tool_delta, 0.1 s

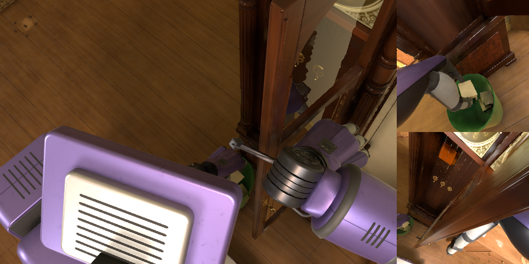R 182 1049 375, 0 100 0, 70 0 71, 168, tips 26 -18 216, 37 182 218, 7 183 219, -22 184 213, -49 181 180. L -21 1947 660, 6 100 5, -74 7 -67, 45, tips 26 -32 218, 26 -127 220, 11 -79 110, -18 -74 98, -38 -74 89. Camera 2264, -9 91 41, 100 10 0

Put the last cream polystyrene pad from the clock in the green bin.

R500500500500500500500 L500503545502500499485t501483498i501516497m500500500r500499499l501500500
